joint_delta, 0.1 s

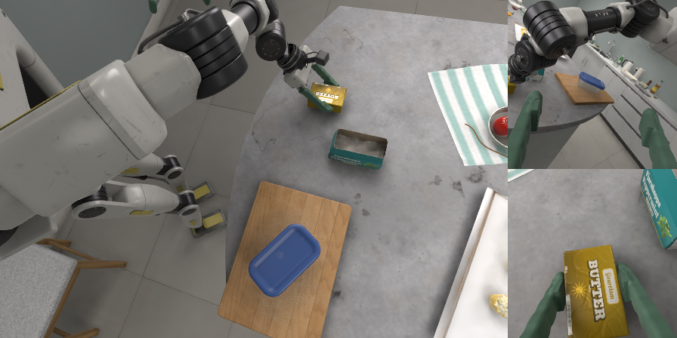R joints 101 -5 -131 58 -70 -16 25, 686 -192 37, 44 -45 -78, -71 -70 0, 61. L joints 44 50 -32 115 -48 30 -104, 433 107 278, 0 -99 -12, -92 -4 38, 124. Torso joints 572. Camera 382 -550 786, 2 34 -94, 88 -45 -15

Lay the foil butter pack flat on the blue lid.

R545526522567480496506493 L499500500501500500500500
